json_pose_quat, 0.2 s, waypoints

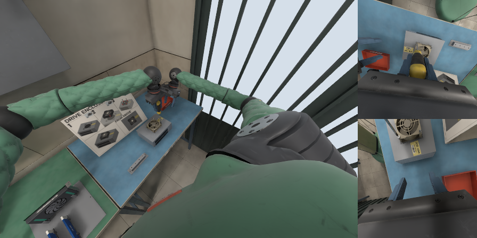R 684 -402 163, -12 41 -91, 96 28 0, 60. L 602 -272 262, 0 0 -100, -29 96 0, 29. Base. Head -38 50. Camera 126 -55 773, 50 -39 -77, -62 -79 0
{"right": {"position": [0.684, -0.402, 0.163], "rotation": [0.173, -0.584, -0.782, -0.131], "gripper": 0.060}, "left": {"position": [0.602, -0.272, 0.262], "rotation": [0.001, 0.146, -0.989, 0.002], "gripper": 0.029}, "base": [0.000, 0.000, 0.000], "head": [-0.664, 0.872]}

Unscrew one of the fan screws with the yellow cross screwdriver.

{"left": {"position": [0.603, -0.271, 0.263], "rotation": [0.002, -0.080, -0.997, 0.002], "gripper": 0.000}, "base": [0.000, 0.000, 0.001]}
